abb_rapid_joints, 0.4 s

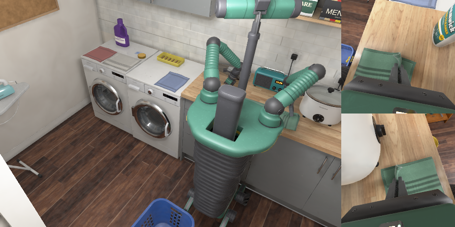R joints 33 57 44 107 -72 63 -39, 464 -288 943, -8 -38 -92, -100 -2 9, 5. L joints 33 59 48 108 -74 66 -32, 454 257 945, -9 37 -92, 100 2 -9, 5. Torso joints 751. Base. Camera -1240 -322 2205, 64 40 -66, 54 -84 1
T_ROB_R: MoveAbsJ [33.2,56.6,43.9,106.6,-72.4,62.5,-38.6], vmax, fine, tool0;
T_ROB_R: g_MoveTo 5.2;
T_ROB_L: MoveAbsJ [32.7,58.6,48.5,108.2,-73.5,66.4,-31.6], vmax, fine, tool0;
T_ROB_L: g_MoveTo 5.2;
Set_torso [751.4];
Set_base [0.0,0.0,0.0];

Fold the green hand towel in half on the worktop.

T_ROB_R: MoveAbsJ [32.9,56.7,43.8,106.0,-72.4,62.7,-38.8], vmax, fine, tool0;
T_ROB_R: g_MoveTo 20.2;
T_ROB_L: MoveAbsJ [32.4,58.9,48.4,107.2,-73.3,66.7,-32.3], vmax, fine, tool0;
T_ROB_L: g_MoveTo 20.2;
Set_base [-0.1,-0.1,0.0];
